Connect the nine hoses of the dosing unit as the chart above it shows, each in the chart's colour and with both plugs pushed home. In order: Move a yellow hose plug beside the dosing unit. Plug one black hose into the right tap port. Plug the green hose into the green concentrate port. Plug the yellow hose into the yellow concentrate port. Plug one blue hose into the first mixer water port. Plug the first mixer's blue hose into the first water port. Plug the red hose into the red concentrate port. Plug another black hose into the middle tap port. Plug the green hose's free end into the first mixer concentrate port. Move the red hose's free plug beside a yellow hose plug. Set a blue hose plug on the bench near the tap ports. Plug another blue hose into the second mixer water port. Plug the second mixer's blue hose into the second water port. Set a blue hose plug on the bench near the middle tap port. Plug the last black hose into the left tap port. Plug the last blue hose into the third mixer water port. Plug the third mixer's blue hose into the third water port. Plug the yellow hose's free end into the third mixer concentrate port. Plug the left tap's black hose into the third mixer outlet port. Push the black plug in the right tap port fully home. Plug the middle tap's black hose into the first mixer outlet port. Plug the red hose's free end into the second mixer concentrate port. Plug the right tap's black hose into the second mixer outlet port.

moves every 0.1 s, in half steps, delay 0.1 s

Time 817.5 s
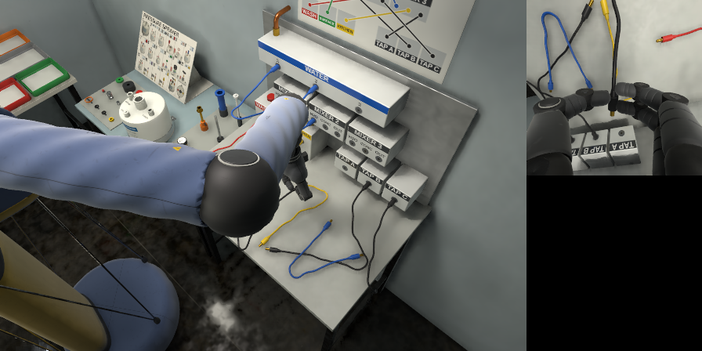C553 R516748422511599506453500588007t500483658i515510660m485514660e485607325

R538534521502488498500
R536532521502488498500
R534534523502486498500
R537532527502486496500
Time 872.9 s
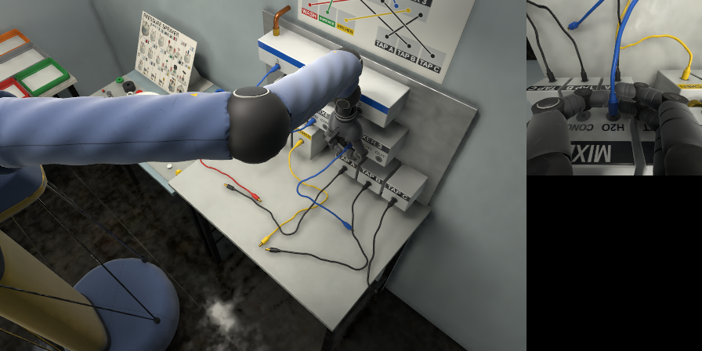C553 R556737448511599509435501576009t500481658i515510660m485516660e490607357

Rt500506497i500497498m500494498
Ri500496498
hold
Rt500506497
Rt500507497i500496498m500493497
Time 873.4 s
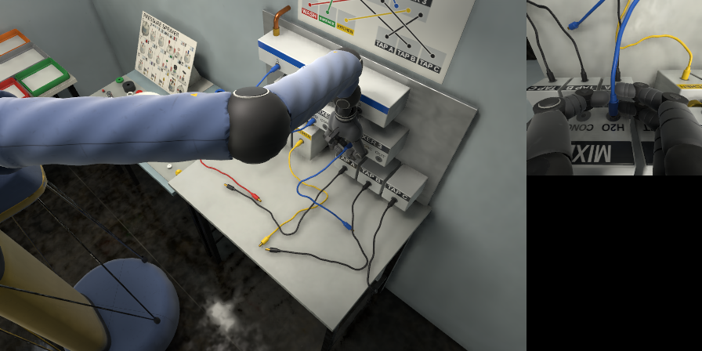C553 R556737448511599509435501576007t500482658i515509659m485516660e490607357

hold
Ri500495498
Rt500508496m500492497
Rt500509495i500494497m500491496
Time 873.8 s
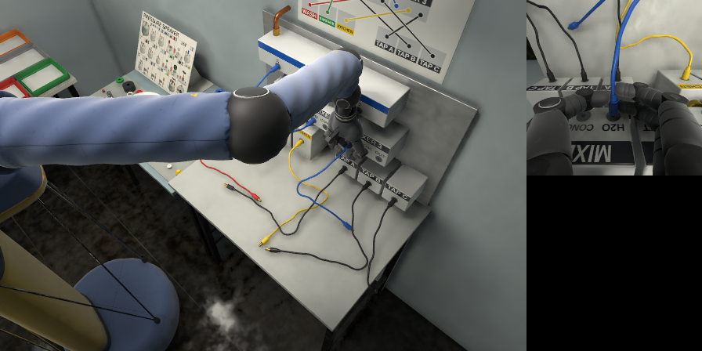C553 R556736448511599509435501576007t500483658i515509659m485516660e490607357

hold
Ri500494497
Rt500510495
Rm500490496
Ri500494497
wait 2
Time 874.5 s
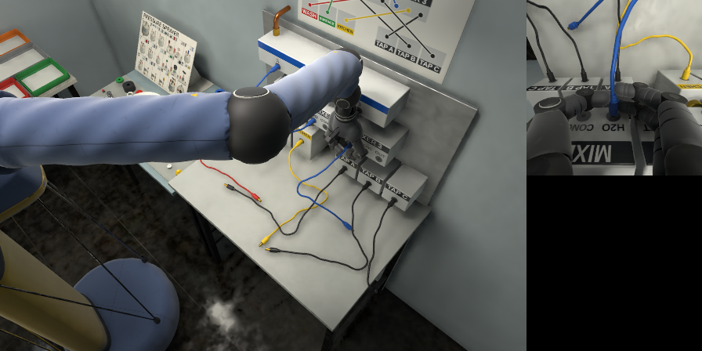C553 R556736448511599509435501576006t500483658i515508659m485515660e490607357

R498496502
R502496506
R504496508t500511494i500493496
R506496510t500512494i500492496m500489495
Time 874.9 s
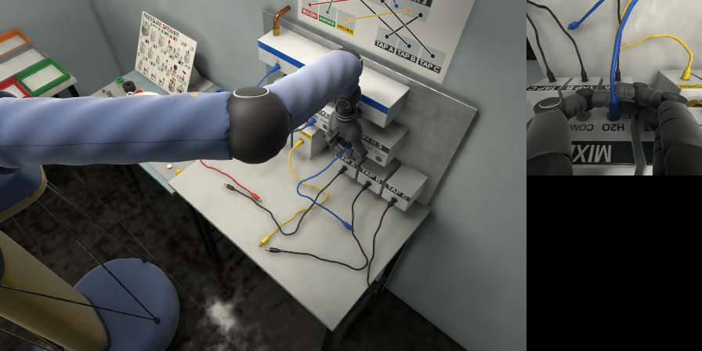C553 R556737448511599509435501576006t500483658i515508659m485515660e490608357

Rt500512493m500488494
R504496510
R504496510
R504496510
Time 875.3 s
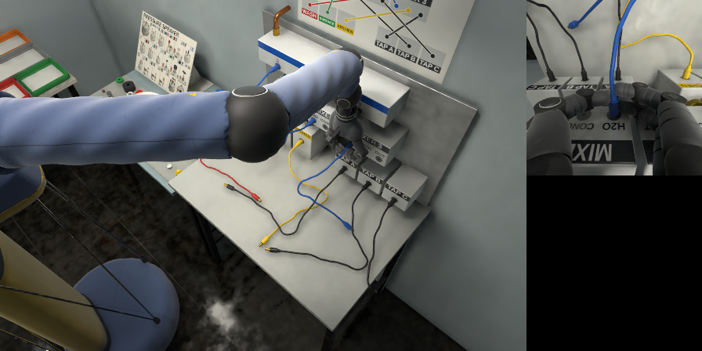C553 R556737448511599509435501576006t500483658i515508659m485516660e490608358

R504496510
R504496508
R504496508
hold
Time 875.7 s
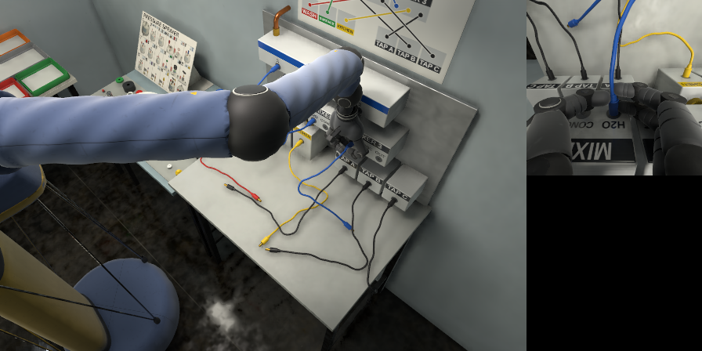C553 R557737449511599509435501576006t500483658i515508659m485515660e490608359

R502496510
R504496510
hold
R504496510
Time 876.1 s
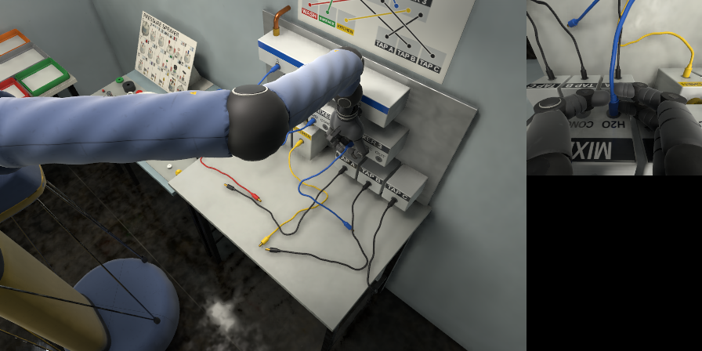C553 R557737449511599509435501576006t500483658i515508659m485515660e490608359

hold
R506496512
hold
hold
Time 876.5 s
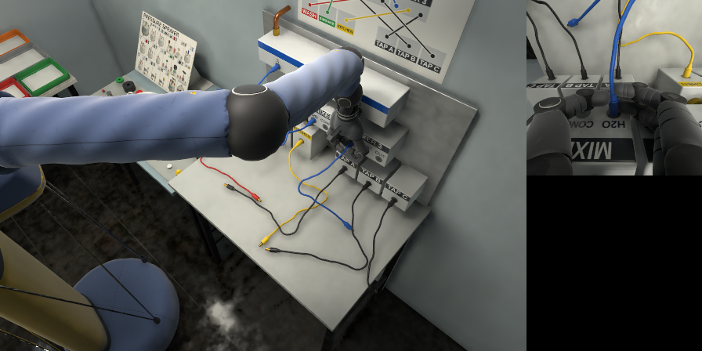C553 R557737449511599509435501576006t500483658i515508659m485515660e490608359

hold
hold
hold
R500496504
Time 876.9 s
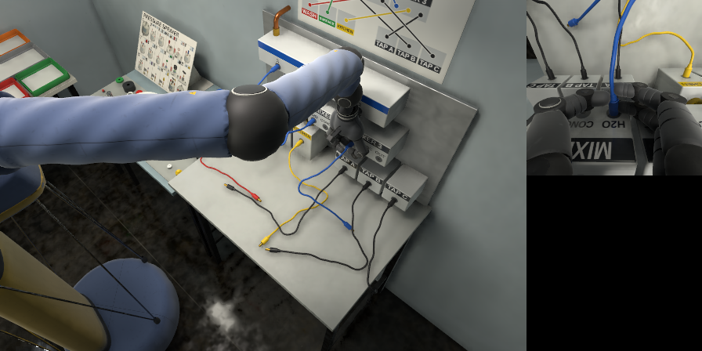C553 R557737449511599509435501576006t500483658i515508659m485515660e490608360

R500496506
R500496506
R498496506
R496496502
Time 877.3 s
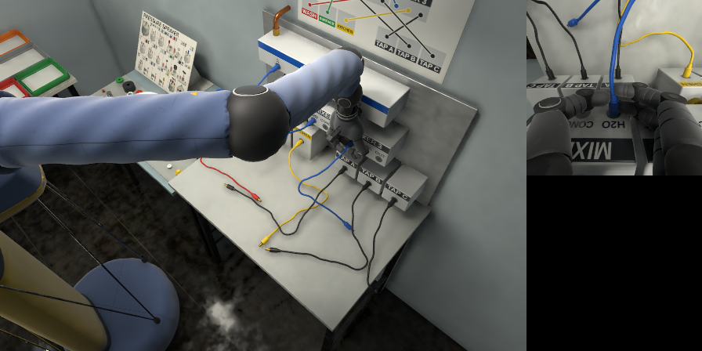C553 R557737449511599509435501576006t500483658i515508659m485515660e490608359

R494496500
R492496498
R490496496
hold
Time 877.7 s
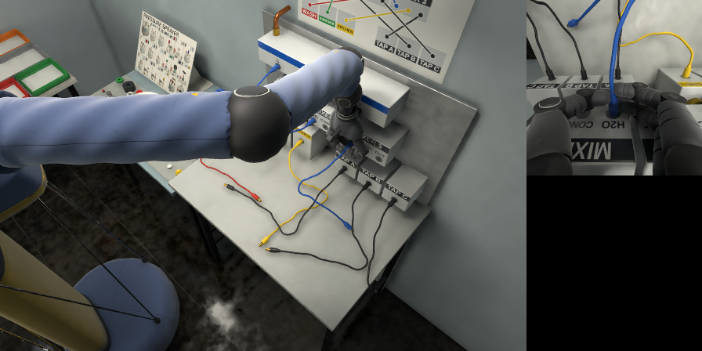C553 R557736449511599509435501576006t500483658i515508659m485515660e490608358

hold
hold
hold
hold
R496496500
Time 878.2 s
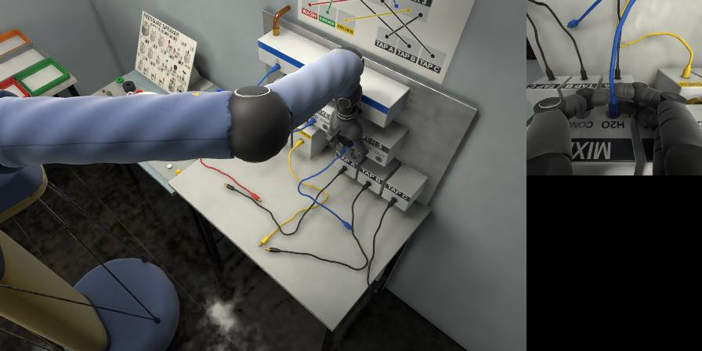C553 R557736449511599509435501576005t500483658i515507659m485515660e490608358

hold
hold
R496496498
R496496500
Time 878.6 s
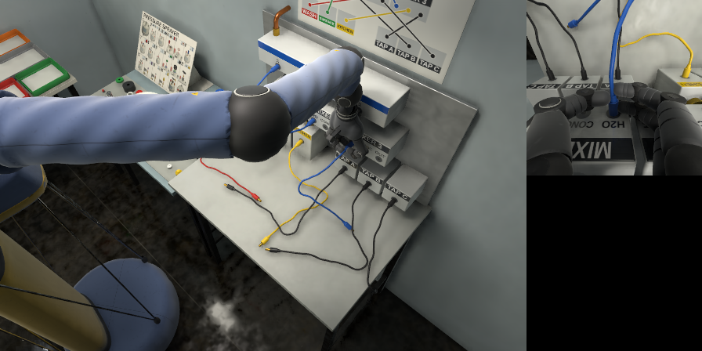C553 R557736449511599509435501576005t500483658i515507659m485515660e490608358

hold
hold
hold
Rt500512494i500493496
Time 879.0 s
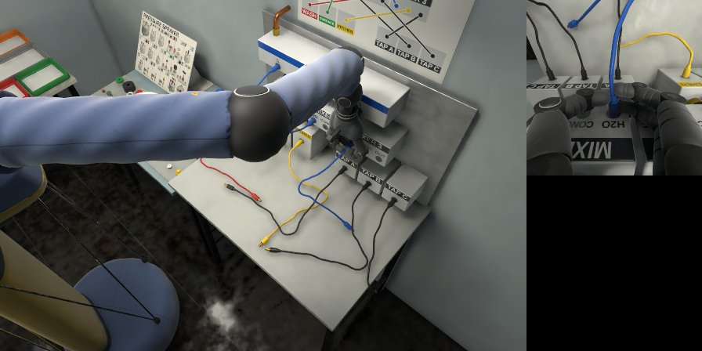C553 R557736449511599509435501576005t500483658i515507659m485515660e490608358

Rt500507496i500498498m500493496
Rt500499499i500508500m500501498
Rt500494501i500511500m500506499
Rt500493501i500513501m500506500
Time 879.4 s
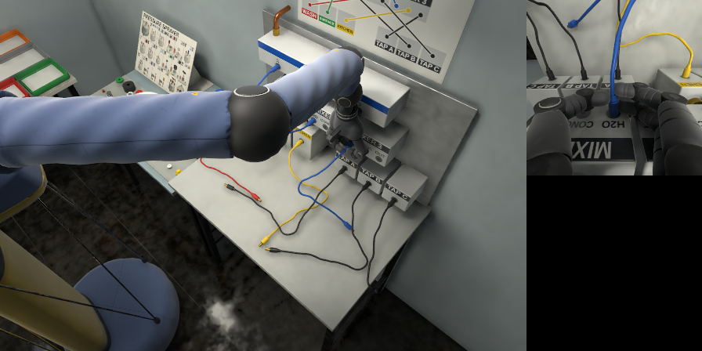C553 R557736449511599509435501576007t500483658i515510659m485516660e490608358

Rt500494501m500506500
Rt500497500i500505501m500502501
Rt500500499i500501500
Rt500501500
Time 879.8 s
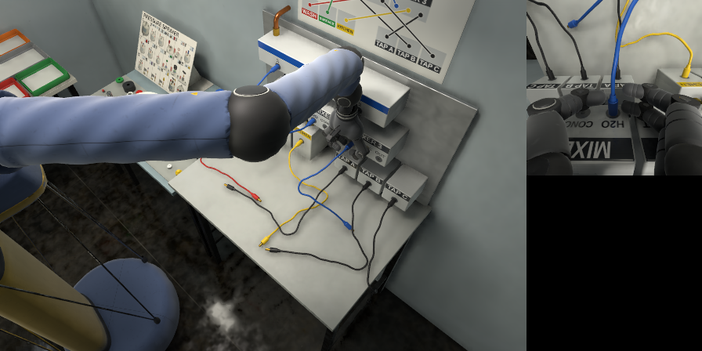C553 R557736449511599509435501576023t500476658i515522660m485522660e490608358

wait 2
R492490496
R488484494
R486478490
R486472486
